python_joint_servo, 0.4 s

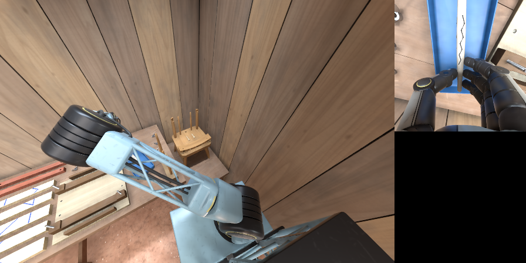R joints -58 53 -37 87 37 53 -106, 686 430 398, 0 0 -100, -42 91 0, 8, tips 0 -17 175, 30 15 177, 0 15 178, -30 15 177. Torso joints 530. Camera 15 175 1161, 63 -25 -73, -37 -93 0
arm.servo_j([-1.015, 0.924, -0.653, 1.511, 0.646, 0.930, -1.845])
arm.gripper.move(0.008)
arm.move_thumb(0.000, -0.017, 0.175)
arm.move_index(0.030, 0.015, 0.177)
arm.move_middle(0.000, 0.015, 0.178)
arm.move_ring(-0.030, 0.015, 0.177)
torso.move(0.530)

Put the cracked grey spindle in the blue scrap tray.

arm.servo_j([-1.001, 0.966, -0.634, 1.509, 0.675, 0.891, -1.865])
arm.gripper.move(0.000)
arm.move_thumb(0.000, -0.006, 0.171)
arm.move_index(0.030, 0.008, 0.175)
arm.move_middle(0.000, 0.008, 0.175)
arm.move_ring(-0.030, 0.010, 0.175)
